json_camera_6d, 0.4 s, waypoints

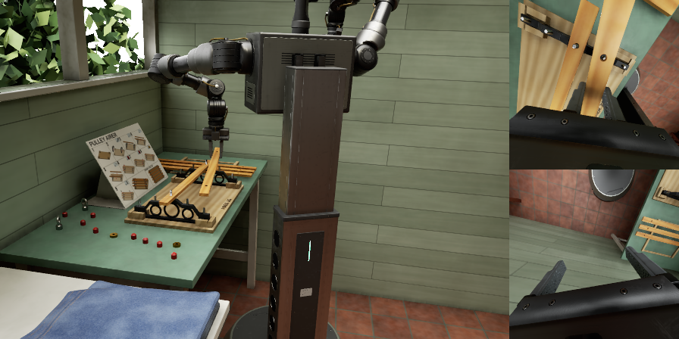R 362 -504 1935, -3 95 30, -96 5 -26, 110. L -170 -63 1821, -4 95 30, 100 4 1, 31. Base. Camera 642, 3 -95 -30
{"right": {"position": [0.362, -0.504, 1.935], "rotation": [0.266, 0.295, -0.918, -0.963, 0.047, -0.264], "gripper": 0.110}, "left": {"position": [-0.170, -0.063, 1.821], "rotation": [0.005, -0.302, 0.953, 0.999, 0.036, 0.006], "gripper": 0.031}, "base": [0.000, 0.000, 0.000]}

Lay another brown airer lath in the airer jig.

{"right": {"position": [0.362, -0.504, 1.936], "rotation": [0.266, 0.294, -0.918, -0.963, 0.047, -0.264], "gripper": 0.110}, "left": {"position": [-0.168, -0.022, 1.825], "rotation": [0.197, -0.284, 0.938, 0.980, 0.091, -0.179], "gripper": 0.000}, "base": [0.000, 0.000, 0.000]}
